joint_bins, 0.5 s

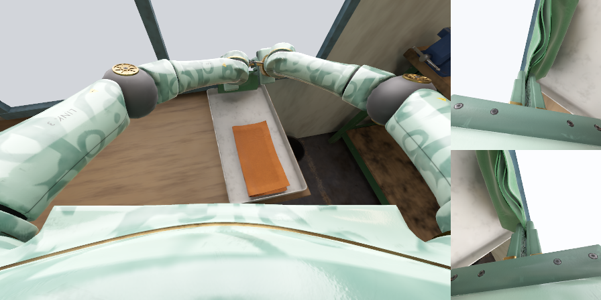R joints 73 21 -88 62 53 -46 -28, 697 -127 935, 69 16 -71, 69 14 71, 5. L joints 78 -7 -102 43 55 -68 15, 670 -2 932, 70 12 -71, -69 -14 -71, 5. Torso joints 391. Base. Head 0 64. Camera 111 0 1406, 44 0 -90, 0 -100 0

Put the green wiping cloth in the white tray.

123 130 128 132 116 130 136 9 124 128 125 129 121 128 134 9 128 128 128 128 128 128
